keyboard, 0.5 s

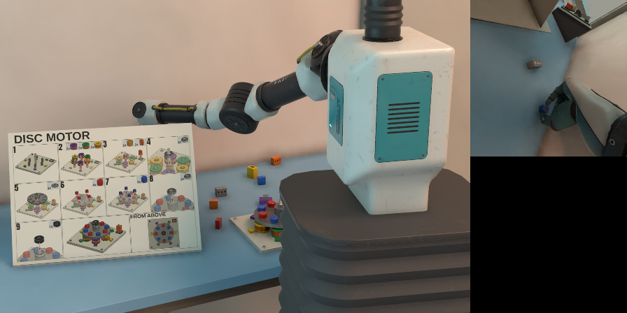R -320 762 1828, -17 94 30, -87 0 -49, 10, tips 15 29 124, 16 65 125, 6 44 74, -10 40 66, -22 39 60. Base. Camera 781, 0 35 94, 100 1 0

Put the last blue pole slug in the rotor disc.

> x10 thumb 1 7 -3 index 0 -6 -3 middle 0 0 -3 ring 0 0 -3 little 1 0 -3
